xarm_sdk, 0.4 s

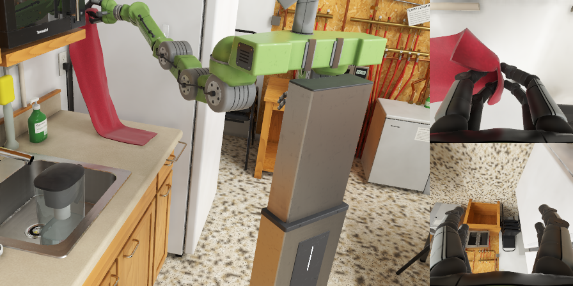R 436 -468 1091, 46 -32 -83, 57 82 0, 126, tips 18 -74 147, 18 74 147, -18 74 147, -18 -74 147. L 923 321 1431, 86 51 -7, 6 4 100, 2, tips 18 2 146, 18 -16 148, -18 -4 147, -18 9 147. Camera -849 930 1709, 73 -55 -41, -56 -82 10
right.set_servo_cartesian([436.2, -468.1, 1091.0, 179.8, 33.9, 144.9])
right.set_gripper_position(850)
right.move_thumb(18.4, -73.9, 146.7)
right.move_index(18.4, 73.7, 146.7)
right.move_middle(-18.4, 73.7, 146.7)
right.move_ring(-18.4, -73.7, 146.7)
left.set_servo_cartesian([923.4, 320.9, 1431.2, 94.0, 0.1, 120.8])
left.set_gripper_position(12)
left.move_thumb(18.3, 2.2, 146.3)
left.move_index(18.4, -15.7, 147.7)
left.move_middle(-18.4, -3.6, 147.1)
left.move_ring(-18.4, 9.0, 146.5)

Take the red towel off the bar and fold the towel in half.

right.set_servo_cartesian([436.2, -468.1, 1091.1, 179.8, 33.9, 144.9])
right.move_middle(-18.4, 73.6, 146.7)
right.move_ring(-18.4, -73.6, 146.7)
left.set_servo_cartesian([923.3, 320.9, 1431.4, 94.1, 0.1, 120.7])
left.set_gripper_position(0)
left.move_thumb(18.5, -22.5, 130.2)
left.move_index(18.4, 24.3, 123.9)
left.move_middle(-18.4, 31.9, 122.3)
left.move_ring(-18.4, -25.7, 123.6)
